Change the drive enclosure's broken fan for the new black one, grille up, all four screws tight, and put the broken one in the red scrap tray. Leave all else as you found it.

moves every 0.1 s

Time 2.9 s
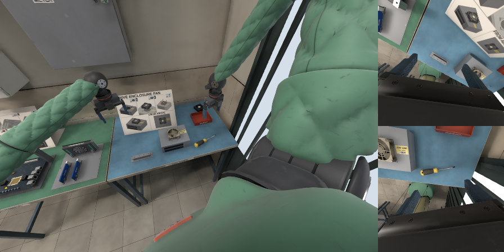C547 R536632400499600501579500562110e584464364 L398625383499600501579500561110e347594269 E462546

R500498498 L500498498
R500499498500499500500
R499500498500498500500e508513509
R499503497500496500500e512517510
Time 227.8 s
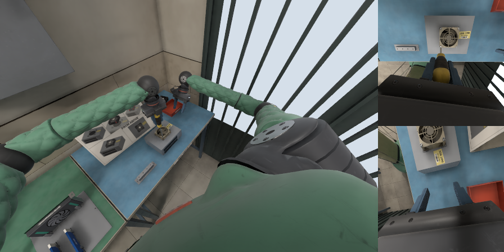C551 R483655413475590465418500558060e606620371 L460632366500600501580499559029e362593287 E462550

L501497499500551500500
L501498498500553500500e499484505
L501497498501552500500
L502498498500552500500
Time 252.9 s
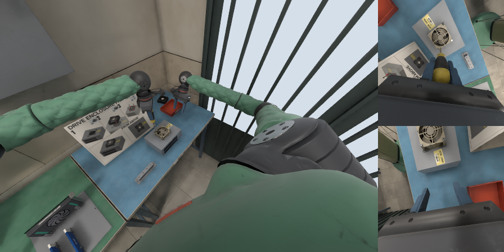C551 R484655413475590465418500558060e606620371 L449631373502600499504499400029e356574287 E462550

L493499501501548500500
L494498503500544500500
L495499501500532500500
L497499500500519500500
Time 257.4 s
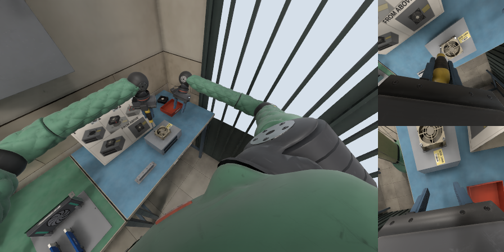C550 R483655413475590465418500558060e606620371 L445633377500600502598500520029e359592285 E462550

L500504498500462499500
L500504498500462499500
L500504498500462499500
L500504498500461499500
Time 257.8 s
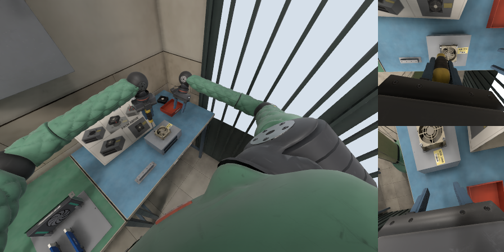C550 R483655413475590465418500558060e606620371 L445633377499600501572500569029e361598284 E462550

L500504498500462499500
L501504497501466499500
L499504497501471498500
L499504497501480498500
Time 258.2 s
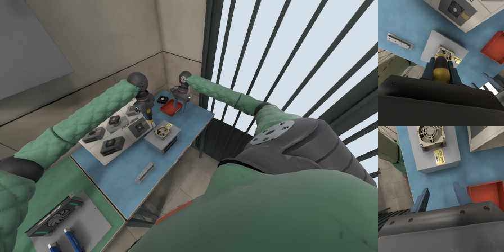C550 R483655413475590465418500558060e606620371 L444633376498600501530500595029e363604283 E462550

hold
L501504499500497499500
hold
hold
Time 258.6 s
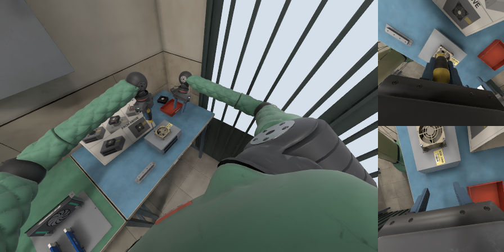C550 R483655414475590465418500558060e606620371 L444633376499600500522500598029e364605283 E462550

L499497498e500495503
L501496498501500499500e497490503
L501494498e497486505
L502493498501502500500e497483506
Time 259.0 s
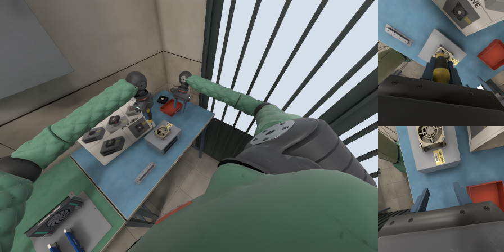C551 R484655413475590465418500558060e606620371 L444632376499600501522500598029e362601283 E462550

L501494497501511499500e493472507
L502496499500523500500e493469507
L500497500500536500500
L500498500500547500500
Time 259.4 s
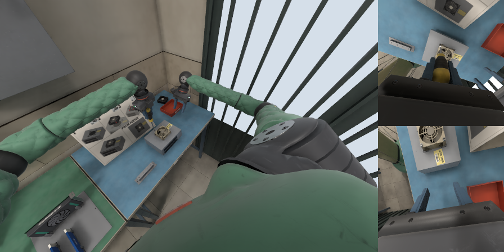C551 R484655413475590465418500558060e606620371 L445632376499600501551499586029e359591284 E462550

L501499499500552500500e499486505
L501498499500552500500
L501497497501554500500
L501498497500552500500e500488505
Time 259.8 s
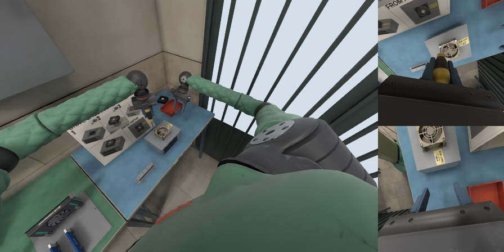C551 R484656413475590465418500558060e606620371 L446632376501600501597499525029e357585285 E462550

L501498498500553500500
L501498499500552500500
L501498497501552500500e501489504
L501498497501553500500
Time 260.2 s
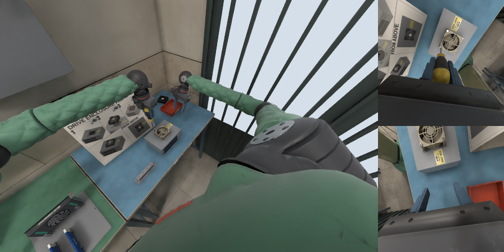C551 R484655413475590465418500558060e606620371 L446631376502600501586499449029e356579286 E462550

L500498497500553500500
L500498497500553500500
L500498496501553500500e502491504
L500499496501553500500
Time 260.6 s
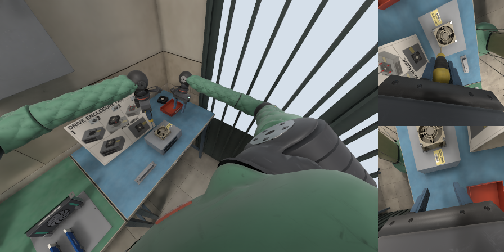C551 R484655413475590465418500558060e606620371 L447632375502600500524500403029e355575286 E462550

L499498498500552500500
L499498498500552500500
L499498497501552500500e503503503
L499499496501554500500
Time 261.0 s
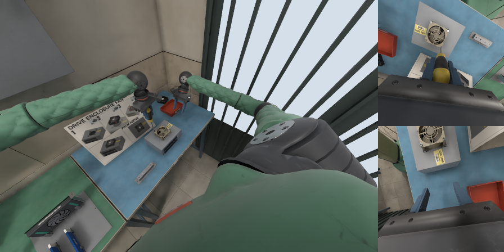C551 R484655413475590465418500558060e606620371 L446631374501600499449500414029e354572286 E462550

L499499498500553500500
L499498499500552500500
L499498499500553500500e503493504
L498497498501551500500
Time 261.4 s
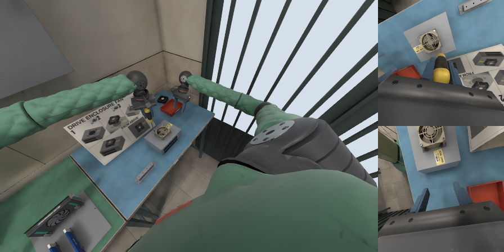C551 R484655413475590465418500558060e607620371 L445632374500600498403500475029e354570286 E462550

L499497498501542500500
L500499499500530500500
L500498499500516500500
hold
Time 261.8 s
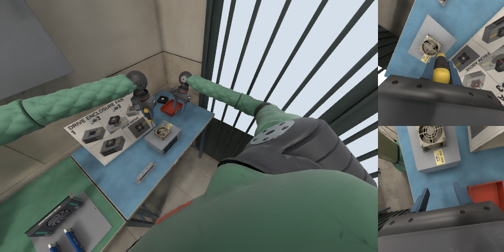C551 R484655413475590465418500558060e606620371 L445632374500600499402500521029e354568287 E462550

hold
hold
L499500498
L499501498
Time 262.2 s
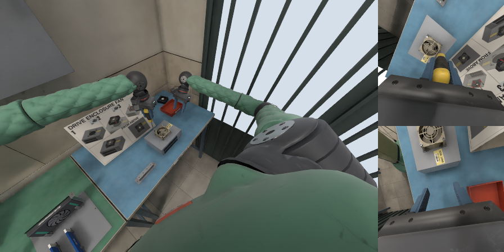C551 R484655413475590465418500558060e606620371 L445632374500600499402500522029e354568286 E462550

L499503498
L500504498
L500505498
L500503499
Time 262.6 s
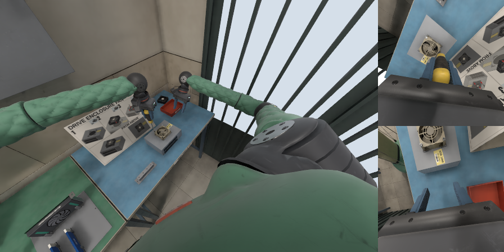C551 R484655413475590465418500558060e606620371 L444634374500600499402500522029e354569286 E462550

L500503499
hold
L500502498501495500500
L500502499500485500500
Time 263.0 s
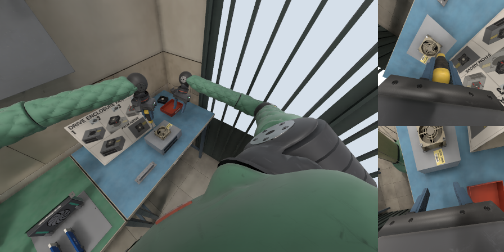C550 R483656413475590465419500558060e606620371 L444634374500600499401500516029e354570287 E462550

L499502499500475499500
L501502497501468500500
L500501497501464500500
L500501499500462500500
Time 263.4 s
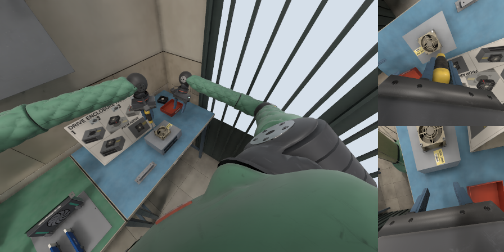C550 R483655413475590465418500558060e606620371 L445634374501600499405501469029e354573286 E462550

L501501499500462500500
L502501499500461501500
L500502498500462500500
L500501499500462500500
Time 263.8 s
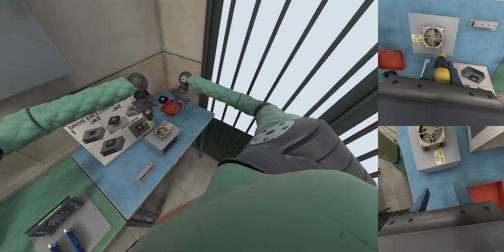C551 R483655413475590465418500558060e606620371 L445634374502600499436500423029e355577286 E462550

L500501498500462500500
L500502498500462500500
L500502498500462500500
L500501499499462500500
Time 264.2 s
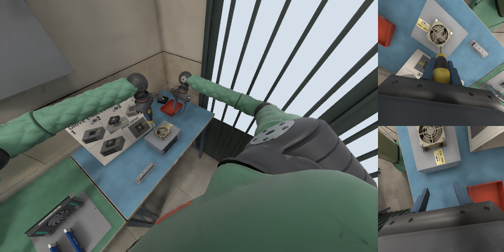C550 R483655413475590465418500558060e606620371 L446634375502600500485501401029e355581285 E462550

L500501499499461500500
L500502499499461500500
L500502499499462500500
L500501499499463500500
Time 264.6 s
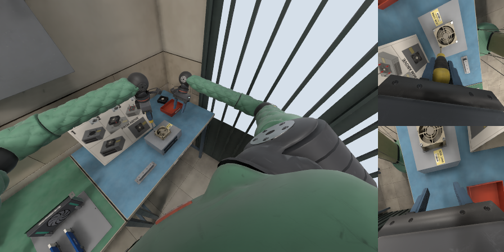C551 R483655413475590465418500558060e606620371 L446634375502600501540500408029e357585285 E462550

L498501499499462499500
L498502499499461499500
L500502498500461500500
L500501497500462500500
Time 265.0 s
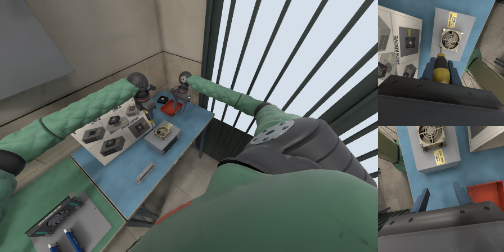C551 R483655413475590465418500558060e606620371 L446634376501600502583500444029e358591284 E462550

L499501499499462499500
L499501499499462499500
L500502499499461500500
L500502497500462500500
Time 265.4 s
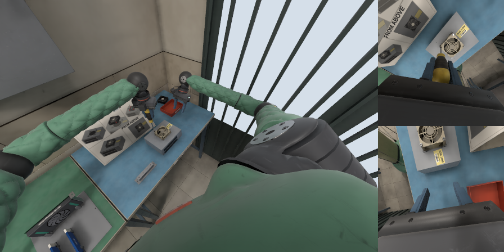C551 R483655413475590465418500558060e606620371 L446634376500600502600500497029e360596284 E462550

L499501497500462499500
L499501497500462499500
L499501499499462499500
L499502499499462499500
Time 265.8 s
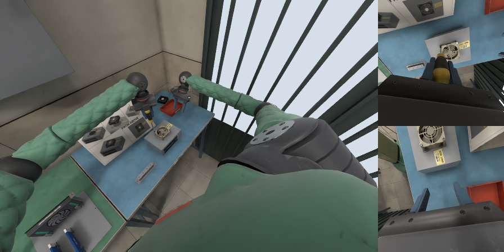C550 R483655413475590465418500558060e606620371 L445634377500600501587500549029e363602283 E462550

L500501497500462499500
L499501497500461499500
L500501497500462499500
L500502498500464499500
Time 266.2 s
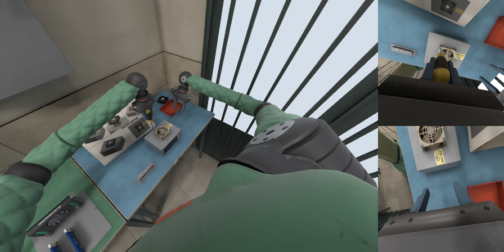C551 R483655413475590465418500558060e606620371 L444633376499600501548500588029e366610282 E462550

L500501498500469499500
L500501498500476499500
L500501498500487499500
hold
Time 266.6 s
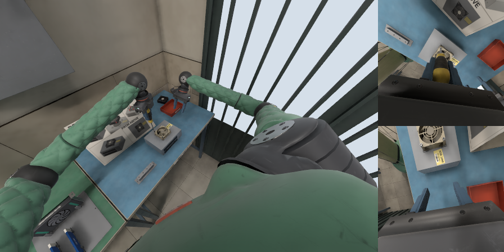C550 R483655413475590465418500558060e606620371 L444634376499600500522500598029e368614281 E462550

hold
L500497498e500494504
L500496499e496489504
L501494499e496486505
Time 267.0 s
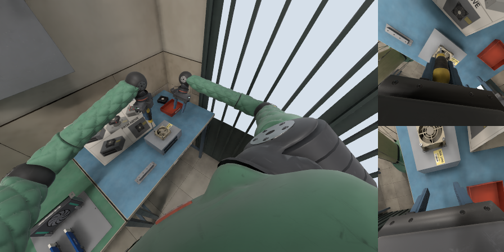C551 R483656413475590465418500558060e606620371 L444633376499600500522500598029e367612281 E462550

L501493497501502500500e494483505
L501494498501511500500e488471507
L501497499500522500500e483457509
L500497499500532500500e486457509
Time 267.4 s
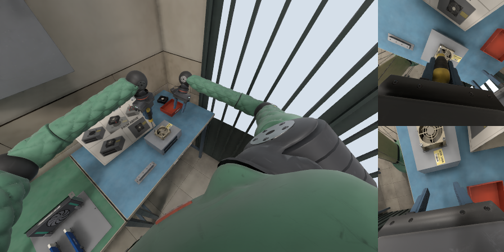C551 R484655413475590465418500558060e606620371 L445632376499600501543500590029e361600283 E462550

L499497500500540499500
L500498499500546499500e498483505
L501498498501550500500
L501497498501552500500
